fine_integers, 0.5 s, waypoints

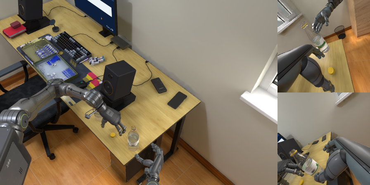R 717 273 117, -57 75 -34, 80 60 0, 92, tips 18 1 148, 25 110 149, 5 112 149, -15 112 145, -33 114 127. L 516 434 67, 0 0 -100, -94 34 -1, 107, tips 18 7 148, 28 -115 149, 7 -120 149, -12 -48 79, -26 -47 71. Camera 670 -416 1415, 0 65 -76, 100 4 3
71729,27304,11713,-8800,-17580,-6148,9197,1801,127,14773,2486,11002,14900,486,11205,14904,-1479,11245,14464,-3283,11447,12670,51642,43422,6681,-17969,25742,-80,10684,1802,739,14804,2833,-11491,14945,716,-11958,14908,-1224,-4783,7872,-2583,-4675,7073

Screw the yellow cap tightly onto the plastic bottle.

66484,33606,11713,-8152,-17787,-5721,8292,1804,510,14771,2484,10610,14950,489,10632,14905,-1479,10754,14464,-3254,10896,12919,51642,43421,2481,-17994,25731,-73,6792,1805,-1327,14810,2828,-9421,14928,711,-9795,14907,-1228,-4790,7835,-2550,-4676,7067
